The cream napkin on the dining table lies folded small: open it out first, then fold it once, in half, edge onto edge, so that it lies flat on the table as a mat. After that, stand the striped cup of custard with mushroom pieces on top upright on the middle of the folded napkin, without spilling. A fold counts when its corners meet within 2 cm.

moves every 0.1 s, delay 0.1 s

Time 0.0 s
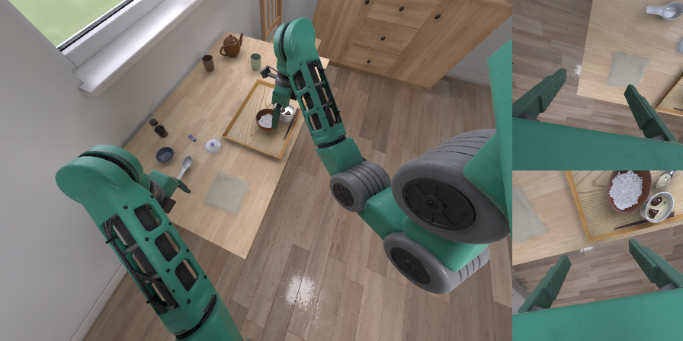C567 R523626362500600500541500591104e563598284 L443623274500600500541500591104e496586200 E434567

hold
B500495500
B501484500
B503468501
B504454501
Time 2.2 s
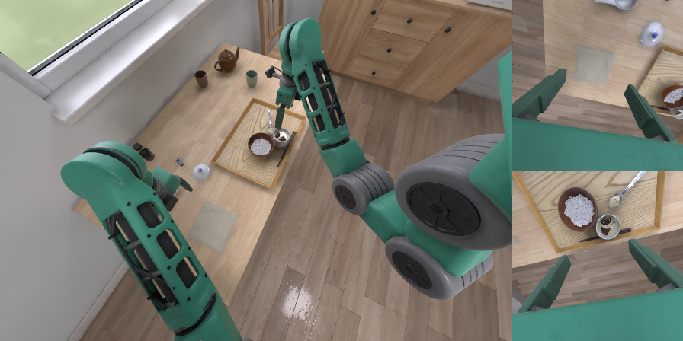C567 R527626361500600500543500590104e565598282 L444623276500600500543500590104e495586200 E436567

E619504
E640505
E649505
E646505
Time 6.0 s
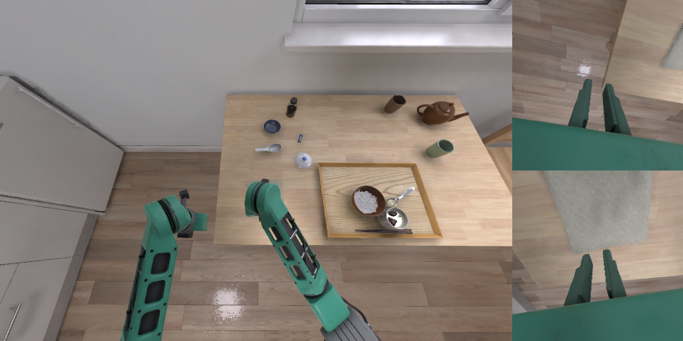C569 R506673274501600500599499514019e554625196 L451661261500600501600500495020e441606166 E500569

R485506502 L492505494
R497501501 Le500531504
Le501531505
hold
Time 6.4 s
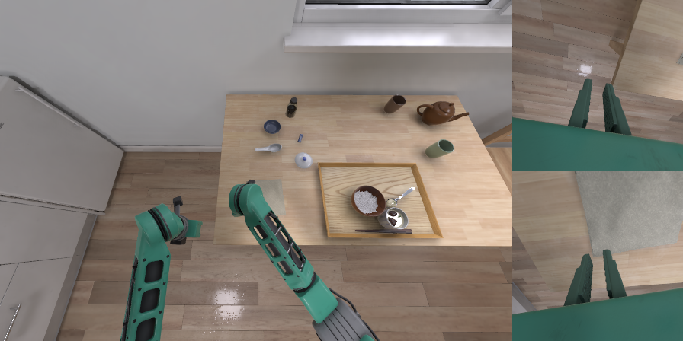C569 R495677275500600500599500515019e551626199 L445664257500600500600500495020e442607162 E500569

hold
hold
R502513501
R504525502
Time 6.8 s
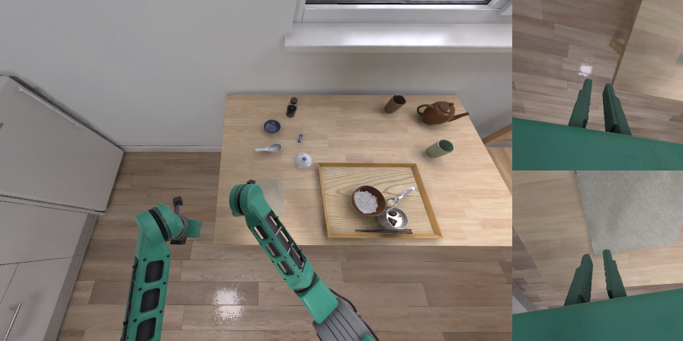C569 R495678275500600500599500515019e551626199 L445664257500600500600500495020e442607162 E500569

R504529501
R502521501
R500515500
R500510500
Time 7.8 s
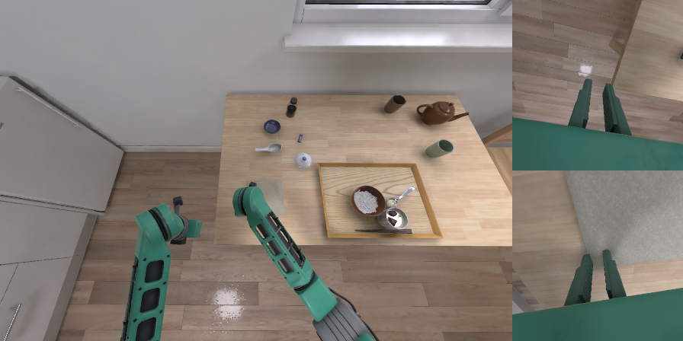C569 R496687276500600500599500515019e551627199 L445665257500600500600500495020e442607162 E500569

R501503498
R501503499500500500493
R500503500500500500495
R501503499500500500495
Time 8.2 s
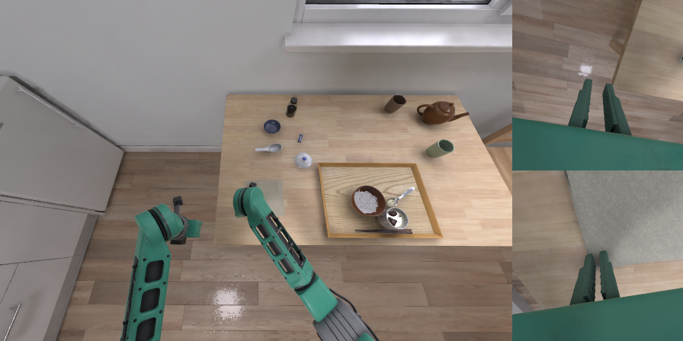C569 R496688275500600500599500516010e552627199 L445664257500600500600500495020e442607162 E500569

R501503499499500500495
R501502499
hold
hold
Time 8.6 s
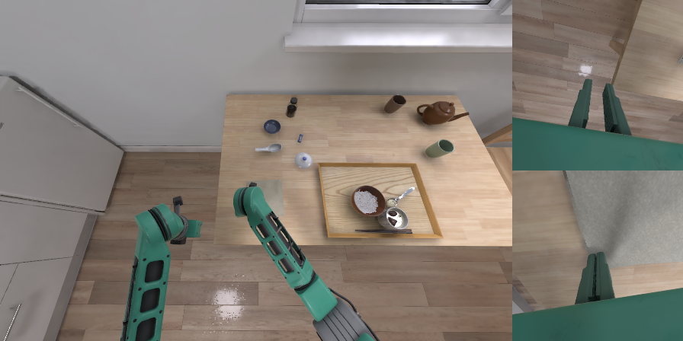C569 R496688275500600500599500516001e552627199 L445664257500600500600500495020e442607162 E500569

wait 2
R502493501 L501500500e500504502
R505485503 L503501501e499507503
R507478508499500501500 L507502503e498508504
R510476512497500503500 L512503504e496508506
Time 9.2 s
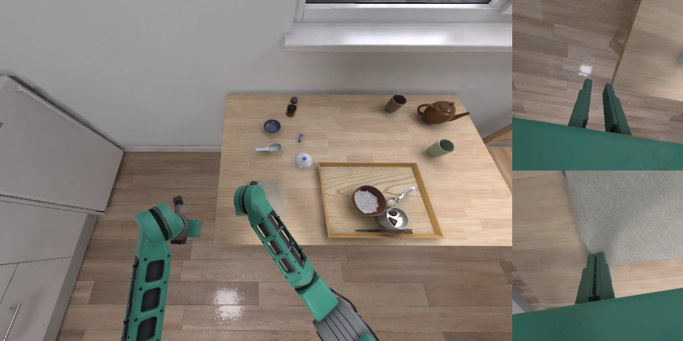C569 R497684276500600500599501516001e552627199 L446664257500600500600500495020e441608163 E500569

R517473519494500505500 L525506509
R524471526491500507500 L539509514
R529474532490500509500 L551511518
R529480533490500509500 L554512520
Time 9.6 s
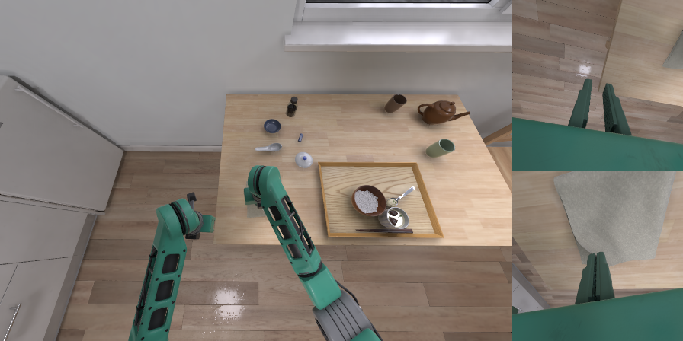C569 R504673284492599491598509515001e551624205 L457666261500600500600500495020e439612167 E500569

R528490530491500508500 L553512518
R525497528493500507500 L550512517
R524504526494500506500 L548511517
R522507524494500506500 L547511516
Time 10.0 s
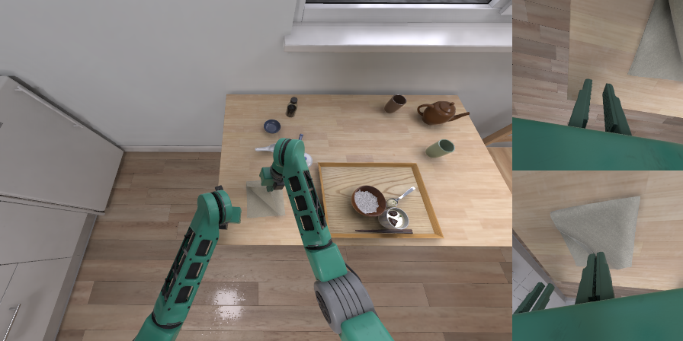C569 R513670295482597481597520514001e551620217 L474671268500600500600500495020e440616180 E500569

R522512523494500505500 L547510517
R519515521494500505500 L543509515
R513513513 L529507511
R506506506 L513503505
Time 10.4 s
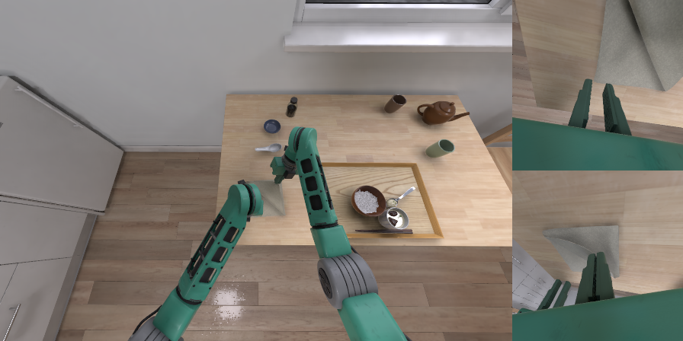C569 R522675305475592471595530511001e553616228 L494675275500600500600500495020e446619192 E500569

R500502500
Le501508501
Re500500499 L500500500500500500500e500508501
hold
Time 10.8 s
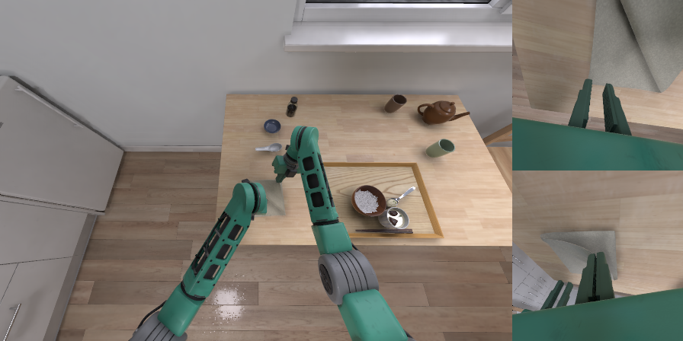C569 R523676305474592471595530511001e554615230 L496675275500600500600500495020e447619194 E500569

hold
hold
hold
hold
Re500494501 L500513499e499497499
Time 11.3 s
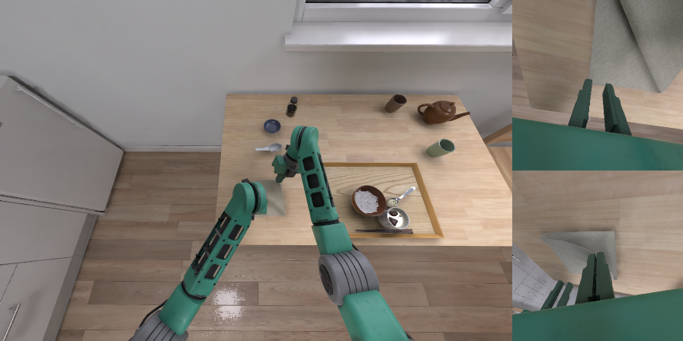C569 R523675305474592471595530511001e554615230 L496675275500600500600500495020e447620194 E500569

L500525498
L500529498
L500523499
L500515500
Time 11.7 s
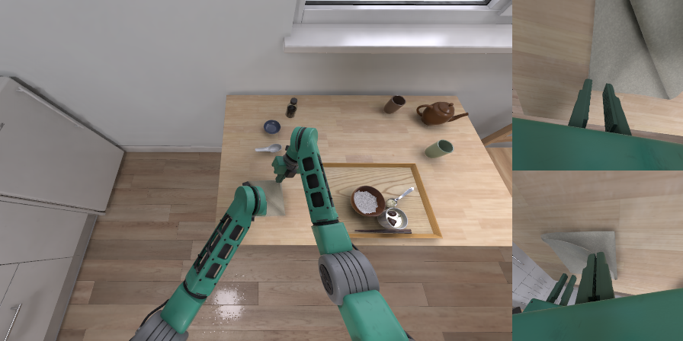C569 R523677305474592471595530511001e554615230 L496684275500600500600500495020e447622194 E500569

L500510500
hold
hold
hold
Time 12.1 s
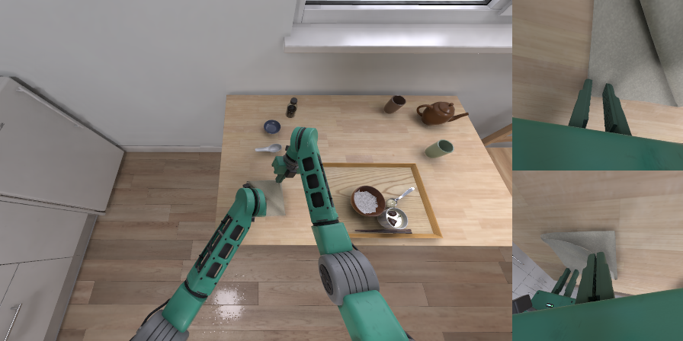C569 R523677305474592471595530511001e554615230 L496688275500600500600500495020e447623194 E500569

hold
L500502499500500500492
L500502499500500500490
hold
R500500500
L499502500500500500493
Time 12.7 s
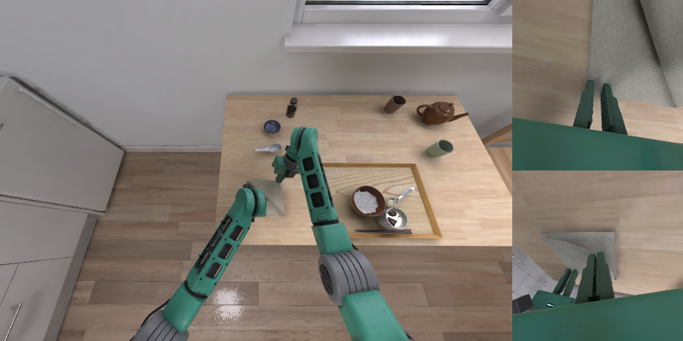C569 R523677305474592471595530511001e554615230 L496688275500600500600500495010e447623194 E500569

L499502500500500500495
hold
L500501500
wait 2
L502492503
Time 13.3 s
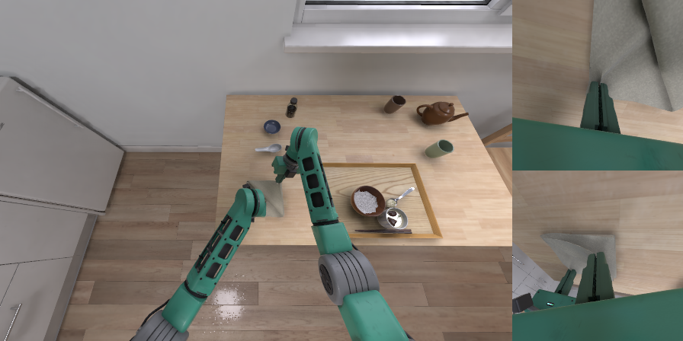C569 R523677305474592471595530511001e554615230 L496688275500600500600500495002e447623194 E500569

L503482507
L504475510
L504476509
L502484505
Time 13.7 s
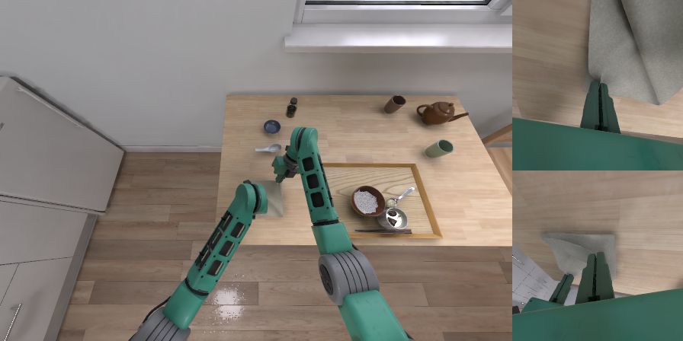C569 R523677305474592471595530511001e554615230 L497682277500600500600500495002e448622195 E500569

L501493502
hold
hold
R505487503502501502500 L493485506500500498500
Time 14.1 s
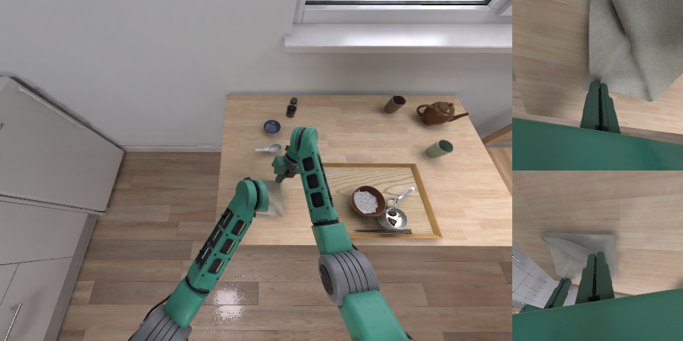C569 R523677305474592471595530511001e554615230 L497679278500600500600500495002e449621197 E500569

R510473506504502504500 L486470512500500495500
R513463509505503505500 L482459519500500493500
R512464509505502504500 L482461520500500493500
R511464510505502504500 L483461522500500493500
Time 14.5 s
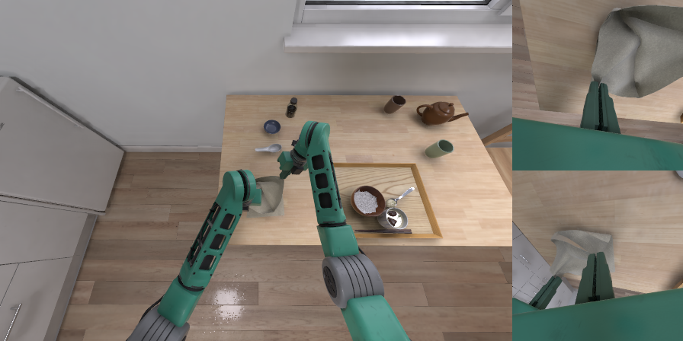C569 R526668307470592476594533510001e556615228 L493670282506600500600494495002e448619198 E500569

R509464510505502504500 L482461524500500494500
R508463511505502504500 L482462528499500494500
R507464511505501504500 L483462531500500494500
R506463511505501504500 L483462535500500494500
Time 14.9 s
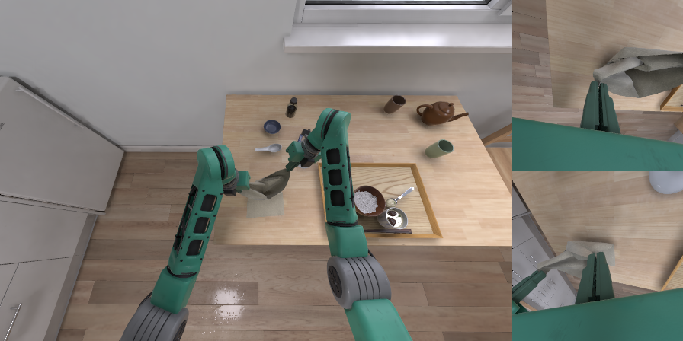C569 R530654311464592484592537510001e558612228 L486654291515599500599485495002e448615204 E500569

R505463511504501504500 L483462538500500494500
R504462512504501504500 L483463540500500495500
R503463514505501504500 L484463540500500495500
R502463515505500504500e502494505 L485463538500500495500e497472536
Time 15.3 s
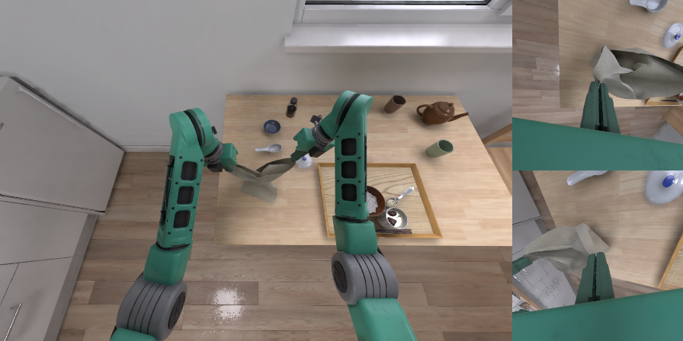C569 R532638316459591491590542512001e559609231 L479638307523597500597477495002e448608217 E500569

R501464517504500503500 L487464536500500495500e496472533
R499464519503500503500e501489511 L489465533501500495500e495472532
R497464522503500503500 L490464533501500495500
R495465524503500503500e500476521 L491465531500500496500e497485518
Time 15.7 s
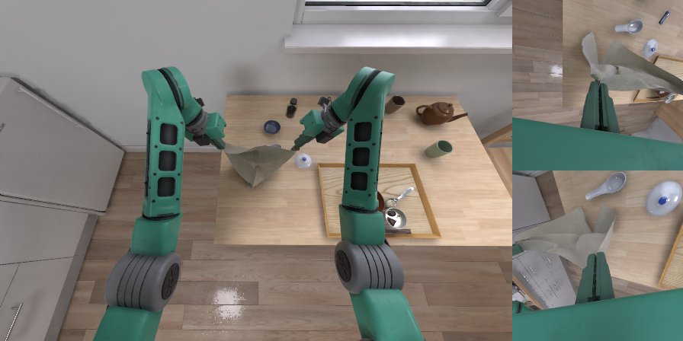C569 R532626322455589496588545514001e561605236 L474626320529596500595471494002e447598231 E500569

R494467524503500502500e500482513 L492466528500500496500e496473528
R496477517 L495477519
hold
hold
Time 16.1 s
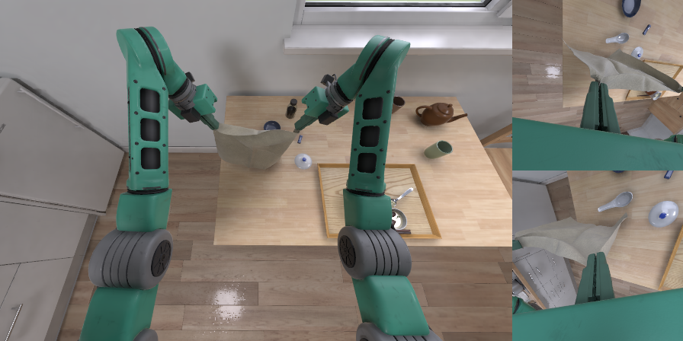C569 R530614331452588500587547515001e561597244 L471614331534594500594466494002e445588242 E500569

hold
hold
hold
hold
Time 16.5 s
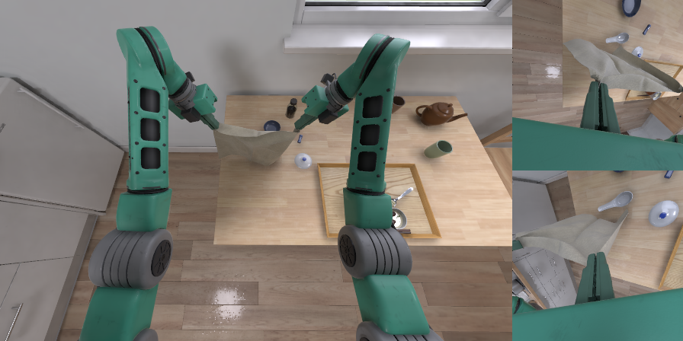C569 R530614331452588500587547515001e560597245 L471614330534594500594466494002e445588242 E500569

hold
hold
hold
hold
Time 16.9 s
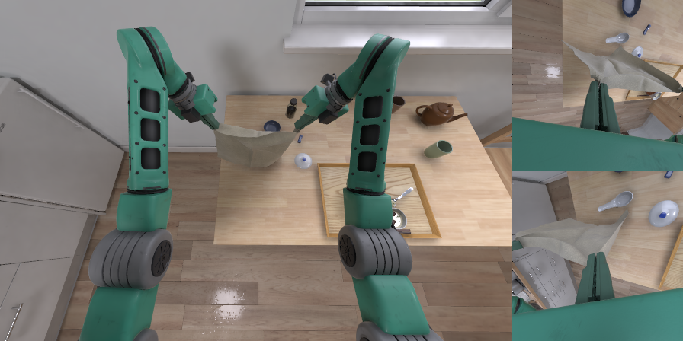C569 R530614331452588500587547515001e560597245 L471614330534594500594466494002e445588242 E500569

hold
hold
hold
hold
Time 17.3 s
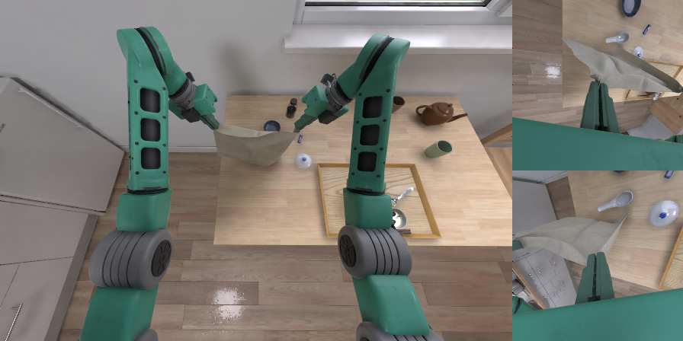C569 R530614331452588500587547515001e560597245 L471614330534594500594466494002e445588242 E500569

hold
hold
hold
hold
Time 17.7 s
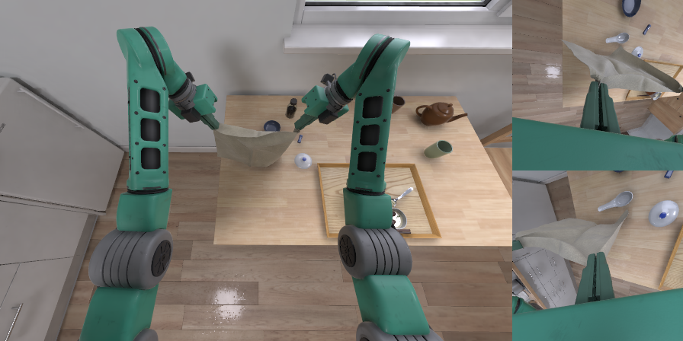C569 R530614331452588500587547515001e560597245 L471614330534594500594466494002e445588242 E500569

hold
hold
hold
hold
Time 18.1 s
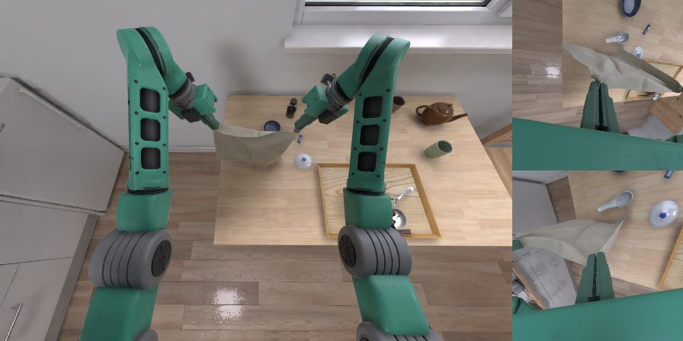C569 R530614331452588500587547515001e560597245 L471614330534594500594466494002e445588242 E500569

hold
hold
hold
hold
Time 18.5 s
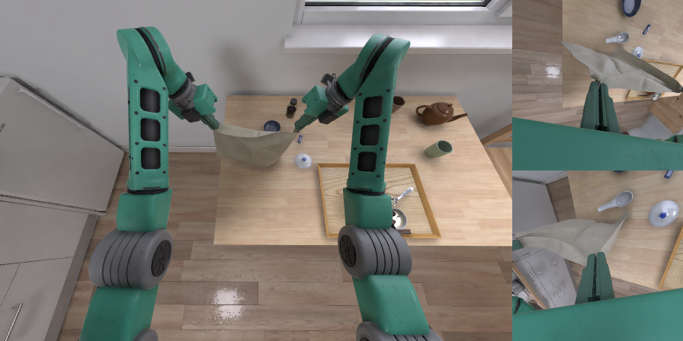C569 R530614331452588500587547515001e560597245 L471614330534594500594466494002e445588242 E500569

hold
hold
hold
R500501498 L500501498
R500507485 L500507484500500501500
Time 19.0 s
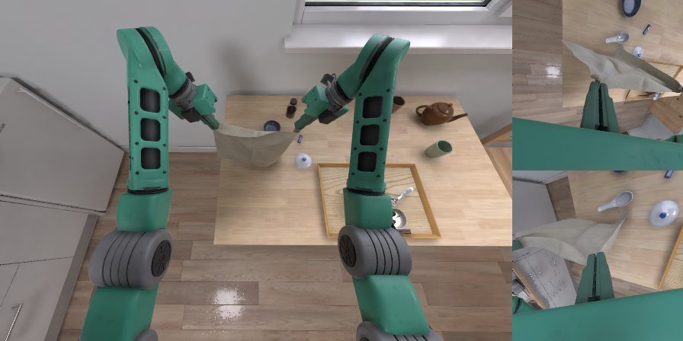C569 R530614331452588500587547515001e560597245 L471614330534594500594466494002e445588242 E500569

R500514469 L499514469500500502500
R501523458500500499500 L499523458500500503500
R501526457 L499527458500500503500
R500531461500500498500 L499532461500500504500
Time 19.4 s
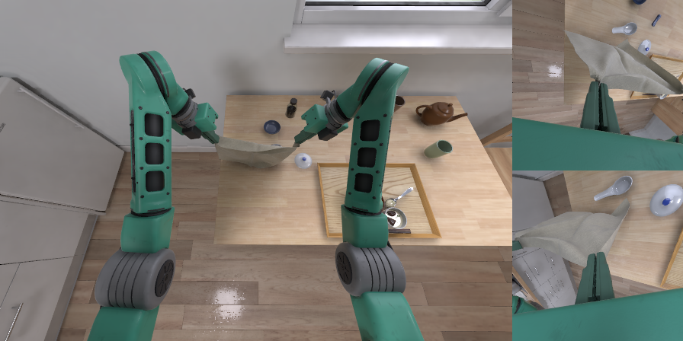C569 R531618321453588500587547515001e560604236 L471619321532595500595468494002e445595233 E500569

R500537462499500497500 L499538462499500506500
R501543462499500497500e498525458 L498544462499500507500
R501544463e499523456 L499545463499500506500e500523459
R501543463500499498500 L498544463500500505500
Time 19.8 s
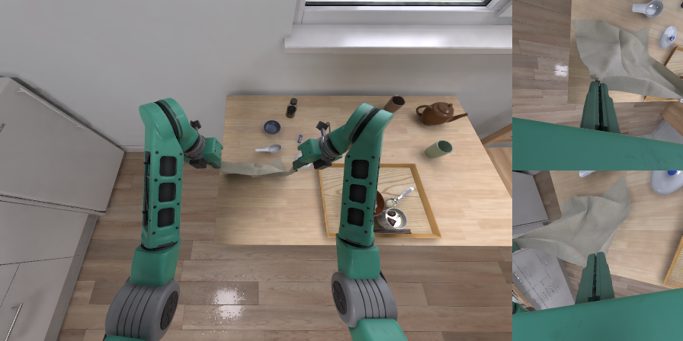C569 R531634304456590500589543515001e560614220 L470635304524597500597476495002e445605217 E500569

R501542462500499497500 L499542462500500505500
R501541462 L499541461500500505500
R501540462499500498500 L499541461499500505500
R501540463499500498500 L499540462499500505500
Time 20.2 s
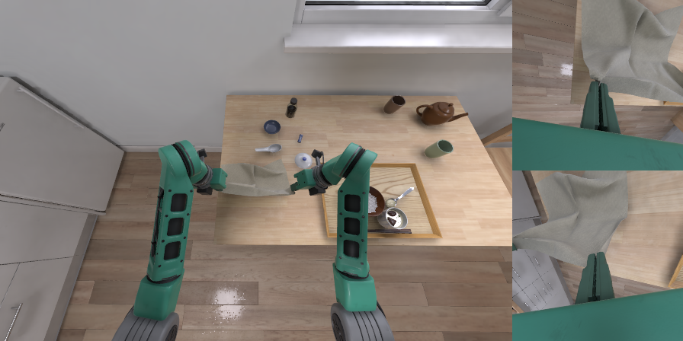C569 R532650289459591500590541516001e560622202 L470651289518598500598482495002e445613201 E500569

R501539463500500498500 L498539463500500505500
R500538464500500498500 L499538464500501505500
R500535466500500498500 L499536466500500505500
R501534468500500498500 L499535468500500505500
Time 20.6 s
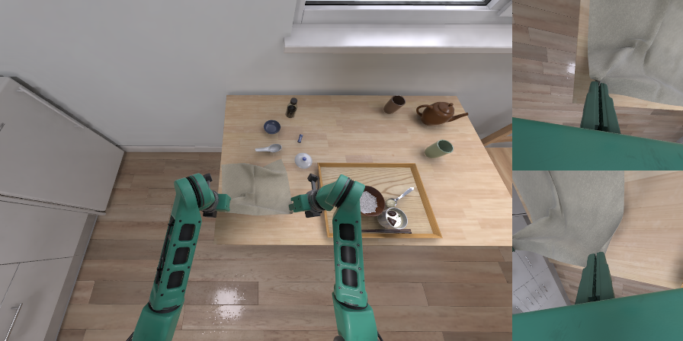C569 R532663276461592500591539515001e560626185 L469664276512599500599488495002e442618185 E500569

R501533468500500498500 L498534468500500504500
R501533468500500498500 L498533469500500504500
R501530472500500498500 L499530472500500504500
R501526477500500498500 L499526477500500504500
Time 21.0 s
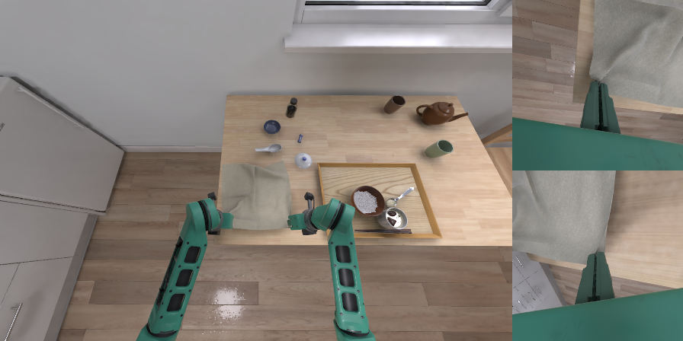C569 R532678262464593500592536516001e561626170 L469679262505600500600495495002e438620173 E500569

R500522482 L499522481500500504500
R500518486500500499500 L499518486
R501515489 L500515490500500502500
R501509495 L500509494
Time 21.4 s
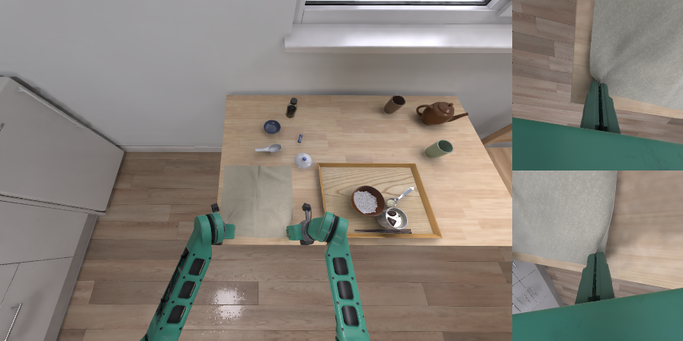C569 R532687255465594499593534516001e562625162 L469688255501600500600499495002e435620167 E500569

R500504498
hold
hold
hold
hold
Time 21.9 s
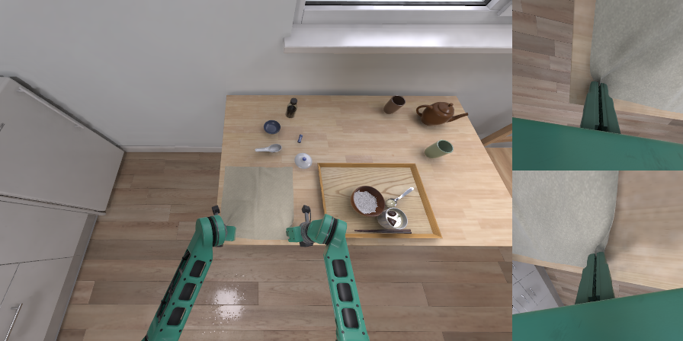C569 R532688255465594500593534516001e563625161 L469689254500600500600500495002e434620166 E500569

hold
hold
L500501500
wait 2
R501496499500500495510 L499501500500500500506
R503492499500500490522 L499501500500500500510
R504490500500500487500 L498501500
R503493501500500487534 L497501500500500500515
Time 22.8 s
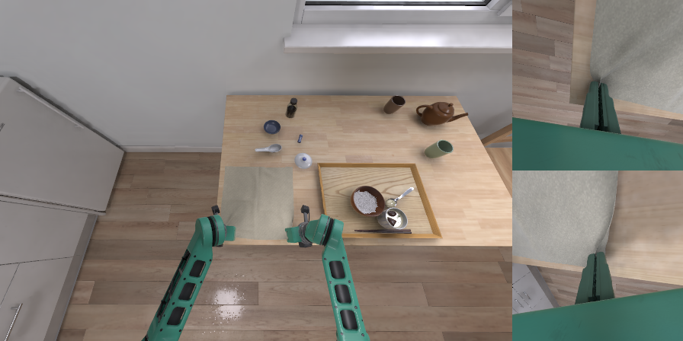C569 R533686254473596500595526516001e564624161 L469689254500600500600500495004e434620166 E500569

R502495502500500487500 L497500499
R501497502500500487540 L496501499500500500510
R500498503500500488500 L496502499
R500500503500500488500 L496502499
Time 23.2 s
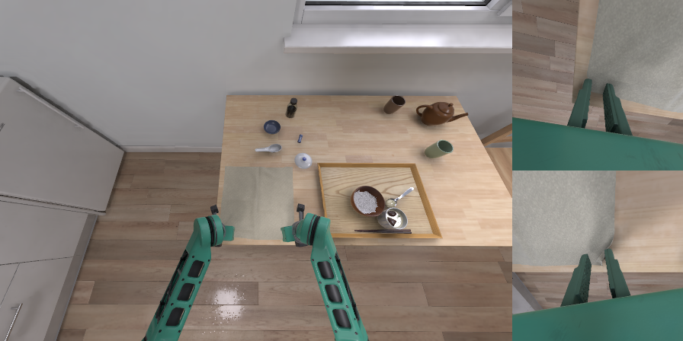C569 R534684255488599500598511515025e567624164 L468688254500600500600500495021e435620165 E500569

R500506502500500492500
R501511500 L498503499
R505510498
R509505498
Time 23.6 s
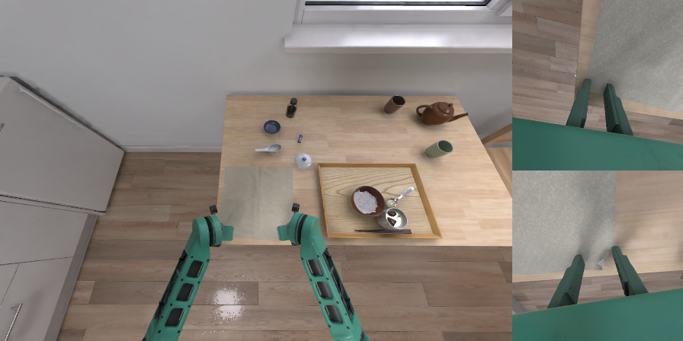C569 R534686256500600500599500516048e568625167 L467688254500600500600500495023e435620165 E500569

R517501497
R523501494
R529501493
R529501493
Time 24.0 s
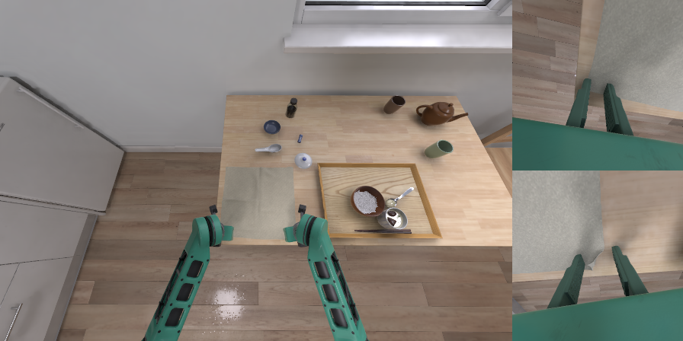C569 R541687254499600500599501516048e567625164 L467688254500600500600500495023e435620165 E500569

R526501495500500499500
R521499496500500499494 L499501499500500501503
R515489500 L499491499
R509480503 L499481500
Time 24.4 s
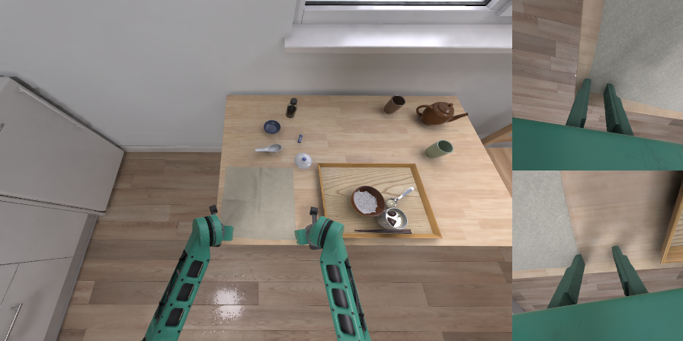C569 R550687252499600500599501515048e565623159 L467688254500600500600500495023e435620165 E500569

R504481504 L499481502
hold
R500499500
L500500500
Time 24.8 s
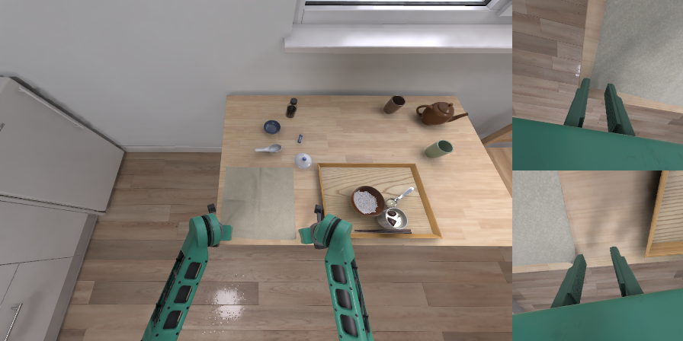C569 R552681253500600500599500515042e564622159 L466683255500600501600500495026e435619165 E500569

hold
hold
hold
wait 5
R497493510500493500497 L500493510500508500500
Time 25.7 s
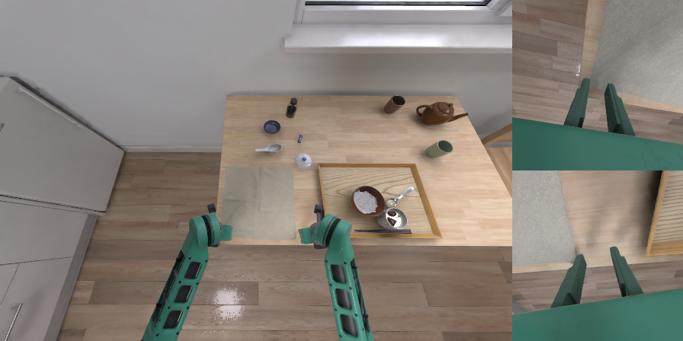C569 R552682254500600500599500515042e564623160 L466683255500600500600500495026e435619165 E500569

R495486520500486500493 L501485520500515500500
R494481530500481500500 L502480529500520499500
R494483530500481500489 L503481529500520500500
R493486528500481500500 L502484528500520500500
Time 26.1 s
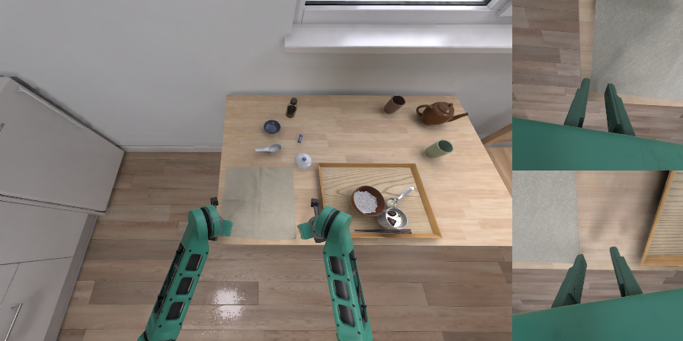C569 R551678258500600500596500527041e563624166 L467679259500600501598500482026e437619171 E500569

R493488528500481500497 L502486528500520500500
R493490531500481500500 L502489530500520500500
R493493532500481500500 L502491530500520500500
R492496532500481500500 L502495531500520500500
